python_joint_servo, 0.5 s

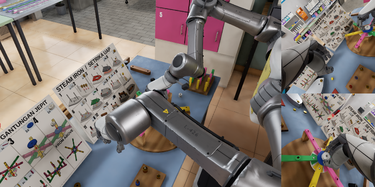R joints 110 19 -99 115 55 -60 103, 502 207 119, 1 -1 -100, 85 52 0, 21, tips 15 28 134, 26 67 136, 6 65 134, -11 47 60. L joints 110 120 -103 119 110 -56 -6, 483 532 244, 0 0 -100, -92 40 0, 32, tips 15 -27 134, 25 -75 135, 7 -75 135, -11 -44 71. Torso joints 625. Base. Camera 205 849 804, 38 -65 -66, -87 -48 -2
right.servo_j([1.919, 0.340, -1.734, 2.008, 0.955, -1.045, 1.801])
right.gripper.move(0.021)
right.move_thumb(0.015, 0.028, 0.134)
right.move_index(0.026, 0.067, 0.136)
right.move_middle(0.006, 0.065, 0.134)
right.move_ring(-0.011, 0.047, 0.060)
left.servo_j([1.928, 2.089, -1.801, 2.074, 1.912, -0.973, -0.110])
left.gripper.move(0.032)
left.move_thumb(0.015, -0.027, 0.134)
left.move_index(0.025, -0.075, 0.135)
left.move_middle(0.007, -0.075, 0.135)
left.move_ring(-0.011, -0.044, 0.071)
torso.move(0.625)
base.move(0.000, 0.000, 0.000)

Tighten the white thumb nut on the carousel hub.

right.servo_j([1.892, 0.412, -1.756, 1.990, 0.956, -0.745, 1.404])
right.gripper.move(0.006)
right.move_thumb(0.015, 0.051, 0.126)
right.move_index(0.023, 0.051, 0.130)
right.move_middle(0.006, 0.057, 0.131)
left.servo_j([1.928, 2.090, -1.801, 2.074, 1.912, -0.973, -0.111])
left.move_thumb(0.014, -0.026, 0.134)
left.move_index(0.025, -0.074, 0.135)
left.move_middle(0.007, -0.076, 0.135)
